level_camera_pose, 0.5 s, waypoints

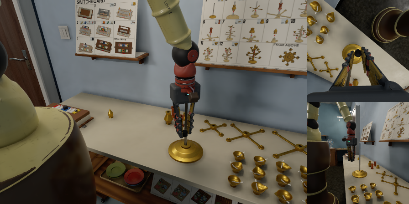R 91 424 615, 1 100 0, -97 0 -23, 24. Base. Camera 593, -2 45 89, 100 5 0
R523606404501600500403500477024 B500500500

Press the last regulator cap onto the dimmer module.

R479606420500600500403500477015
